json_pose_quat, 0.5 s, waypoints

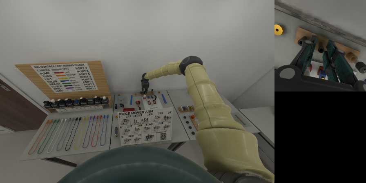R 920 -169 47, 7 0 -100, 11 -99 1, 25. Base. Head -5 45. Camera 131 -8 845, 70 -6 -71, -9 -100 0
{"arm": {"position": [0.920, -0.169, 0.047], "rotation": [0.001, 0.998, 0.056, 0.037], "gripper": 0.025}, "base": [0.000, 0.000, 0.000], "head": [-0.089, 0.785]}

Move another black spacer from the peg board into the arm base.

{"arm": {"position": [0.921, -0.169, 0.045]}}
